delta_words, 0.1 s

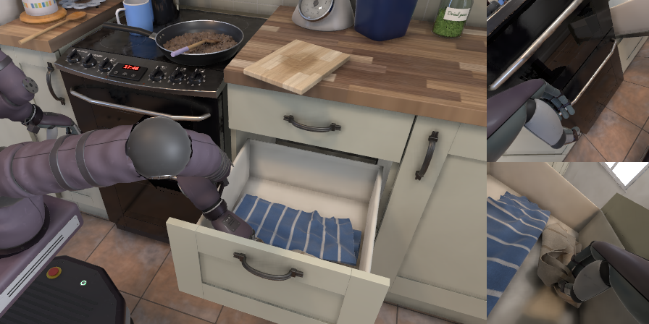R -11 866 659, 5 100 -3, 85 -6 -52, 0, tips 16 39 139, 21 52 143, 4 45 140, -13 47 137, -28 50 122. L -550 746 959, 0 100 0, -66 0 -75, 25, tips 15 -22 140, 21 -61 141, 4 -62 141, -13 -62 136, -27 -65 120. Camera 1391, 0 64 77, 100 0 0

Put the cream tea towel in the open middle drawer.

R left 4 down 10 away 2 open 59t499461501i500531499m500535502r500532500l500535500 L right 0 open 1t500500500i500500500m500500500l500500501
